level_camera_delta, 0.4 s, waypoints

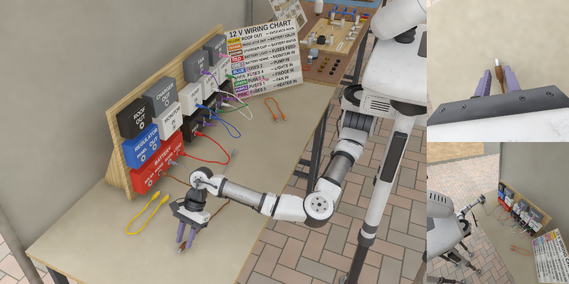R -142 1022 800, -30 86 -42, -81 0 59, 30. Base. Camera 1051, -3 61 79, 100 4 0

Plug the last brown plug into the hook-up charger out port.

R500515501
